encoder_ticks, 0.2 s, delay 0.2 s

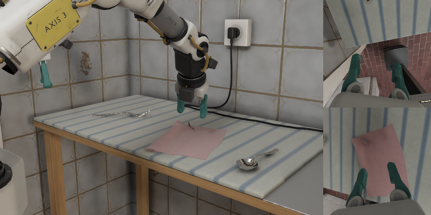R joints 8 46 14 74 7 39 -22, 642 -121 86, 37 25 -89, 31 -94 -13, 46. L joints 12 19 -6 102 7 55 -46, 470 285 139, 9 -4 -99, -43 -90 0, 72. Torso joints 622. Camera -87 -669 320, 72 65 -24, 67 -75 -1
2137,2577,2205,2885,2131,2486,1803,46,2179,2262,1985,3213,2126,2668,1522,72,622

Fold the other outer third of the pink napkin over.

2091,2524,2103,2957,2115,2522,1993,46,2179,2262,1985,3213,2126,2668,1522,72,622
